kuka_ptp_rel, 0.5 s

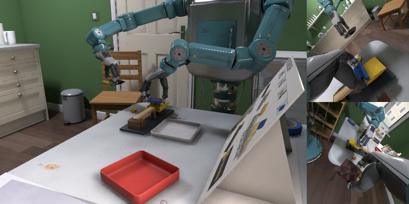R joints 72 58 -78 78 115 -62 -74, 504 -313 852, 0 0 -100, 17 98 0, 51, tips 15 12 124, 21 78 125, 5 78 125. L joints 52 8 -54 78 55 -66 -27, 493 -49 813, 0 0 -100, -25 97 0, 52, tips 15 -14 124, 21 -80 125, 4 -80 125. Torso joints 291. Base. Camera 1188 586 1098, -70 -65 -30, -68 73 -2

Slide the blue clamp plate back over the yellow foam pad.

R: GRIP(35.6)
L: PTP_REL {A1 -0.17, A2 -0.08, A3 -0.07, A4 -0.37, A5 -0.05, A6 0.34, A7 -0.28}
L: GRIP(36.5)
